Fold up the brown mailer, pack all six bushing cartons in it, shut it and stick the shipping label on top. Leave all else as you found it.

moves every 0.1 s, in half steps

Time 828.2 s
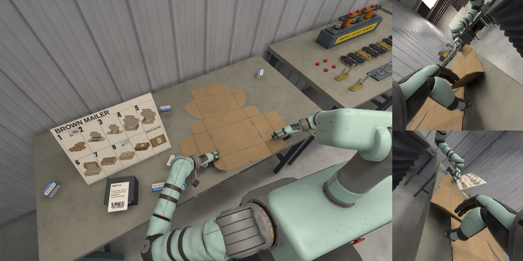C556 R598716382462592497408462492044t513511604i518567605m504567605e689683338 L513715350530593522424537447044t513489604i518433605m504433605e463684259

hold
L500498500
hold
hold
hold
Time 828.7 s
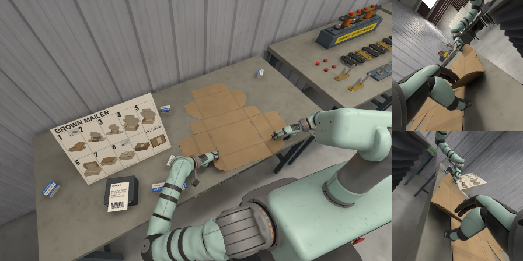C556 R598716382462592497408462492044t513511604i518567605m504567605e689683338 L513715350530593522424537447044t513489604i518433605m504433605e463684260

R486492493 L516492504
R472488488 L531488509500502500500e508514520
R471492487 L530492511
R474494489 L527494509
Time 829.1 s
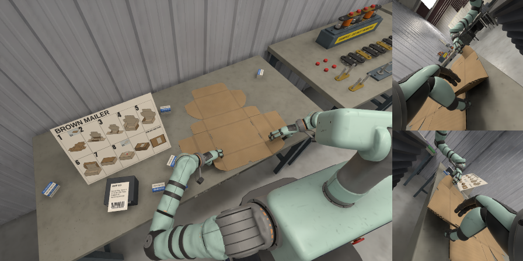C556 R593715380462592497408462492044t513511604i518567605m504567605e687684340 L518714352530593522423537448044t513489604i518433605m504433605e464687263

R476488490 L525488508
R479478489 L523480508
R477474488 L523474508
R474476489 L526472507
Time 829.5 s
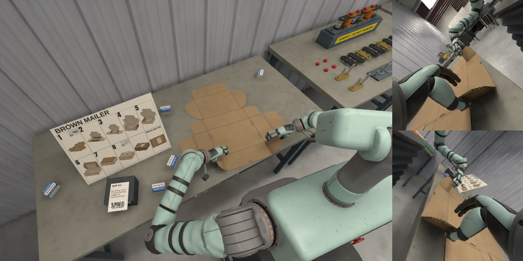C556 R587711378462593497408462492044t512511604i518567605m504567605e686684343 L524710354530593522423537448044t513489604i518433605m504433605e464687267

R468478488 L532478508
R460482486 L537484510
R459492483e469518516 L540492514
R458498481e468524510 L542498515t500499501
